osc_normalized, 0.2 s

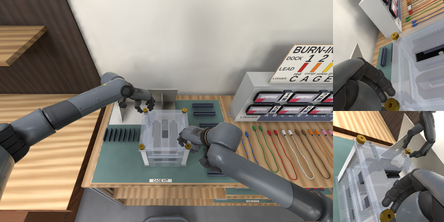R 403 -92 228, 0 0 -100, 72 69 0, 28, tips 17 25 123, 26 69 125, 6 69 124, -15 68 121. L 602 99 230, -1 1 -100, -43 90 1, 27, tips 17 -25 123, 25 -68 125, 6 -69 125, -14 -68 121. Base. Head -1 52. Camera 125 0 815, 62 -1 -78, -1 -100 0

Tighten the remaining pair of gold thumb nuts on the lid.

[-0.006, -0.002, 0.000, -0.003, 0.002, 0.568, 0.43, 0.000, 0.000, 0.000, 0.000, 0.000, 0.000, 0.000, 0.000, 0.000, 0.000, 0.000, 0.000, 0.006, -0.006, 0.002, -0.006, -0.006, 0.559, 0.43, 0.000, 0.000, 0.000, 0.000, 0.000, 0.000, 0.000, 0.002, -0.006, 0.000, 0.000, 0.000, 0.000, 0.000, 0.000, 0.000, 0.000]
